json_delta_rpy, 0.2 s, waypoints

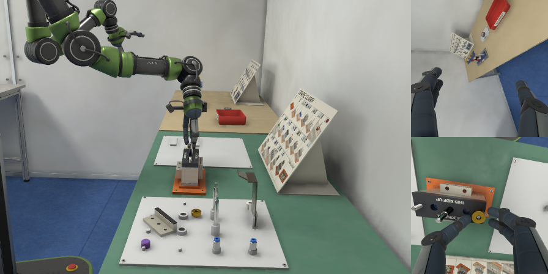R 583 -219 917, 0 1 -100, 2 100 1, 29, tips 0 -24 145, 12 23 147, -12 23 146. L 469 491 1169, 71 50 -50, -41 -28 -87, 126, tips 0 75 145, 12 -74 147, -12 -74 147. Base. Camera 297 -1366 1282, 27 92 -28, 96 -27 4

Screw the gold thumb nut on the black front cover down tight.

{"right": {"position": {"x": -1.0, "y": -1.3, "z": 0.4}, "rotation": {"roll": -0.5, "pitch": -0.2, "yaw": 33.0}, "grip": 0.24, "thumb": {"thumb_x": 0.0, "thumb_y": 0.1, "thumb_z": 0.2}, "index": {"index_x": 0.0, "index_y": 0.4, "index_z": 0.1}, "middle": {"middle_x": 0.0, "middle_y": -0.3, "middle_z": 0.3}}, "left": {"position": {"x": 0.1, "y": -0.1, "z": 0.0}}, "base": {"forward": 0.1, "left": -0.1, "turn_left": 0.0}}
